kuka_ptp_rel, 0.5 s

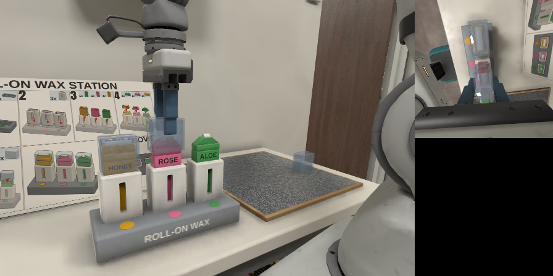R joints -15 2 129 0 49 -65, 406 93 190, 0 -1 -100, 99 -16 0, 33. Torso joints 480. Camera 27 303 261, 76 -61 -21, -62 -78 3

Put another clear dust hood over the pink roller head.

PTP_REL {A1 0.17, A2 1.08, A3 0.88, A4 -0.02, A5 -1.97, A6 -0.14}
GRIP(27.8)
